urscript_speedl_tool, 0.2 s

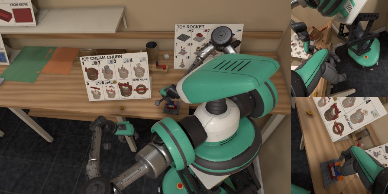R 5 1002 713, 12 99 3, -51 4 86, 2, tips 15 35 124, 16 60 125, 7 45 63, -10 43 56, -22 42 51. L -198 954 455, 0 100 0, -97 0 -26, 29, tips 15 -16 124, 15 -77 125, 6 -43 74, -10 -40 66, -22 -39 59. Base. Camera 1076, -10 79 60, 99 12 0

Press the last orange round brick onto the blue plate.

speedl(in_tool([0.012, -0.001, 0.000, 0.00, 0.00, 0.00]), a=5) # right
rq_move(255) # right
set_thumb([0.000, 0.000, 0.000]) # right
set_index([0.000, 0.000, 0.000]) # right
set_middle([0.000, 0.000, 0.000]) # right
set_ring([0.000, 0.000, 0.000]) # right
set_little([0.000, 0.000, 0.000]) # right
speedl(in_tool([0.000, 0.000, 0.000, 0.00, 0.00, 0.00]), a=5) # left
rq_move(176) # left
set_thumb([0.000, 0.000, 0.000]) # left
set_index([0.000, 0.000, 0.000]) # left
set_middle([0.000, 0.000, 0.000]) # left
set_ring([0.000, 0.000, 0.000]) # left
set_little([0.000, 0.000, 0.000]) # left
set_base([0.000, 0.000, 0.00])
